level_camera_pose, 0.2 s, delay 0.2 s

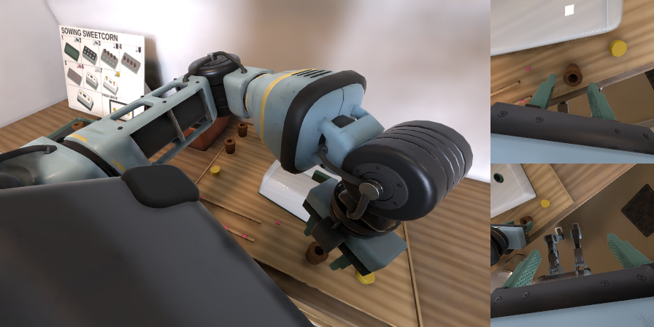R 239 137 -37, 0 100 0, 70 0 -72, 110. L 137 328 104, 0 100 0, 48 0 -88, 53. Base. Head 46 48. Camera 408, 0 74 67, 100 0 0
R560534241500600500570500428110 L534582276500600500548500412053 B500500500 E500500

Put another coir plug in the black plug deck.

L535588276500600500548500412045
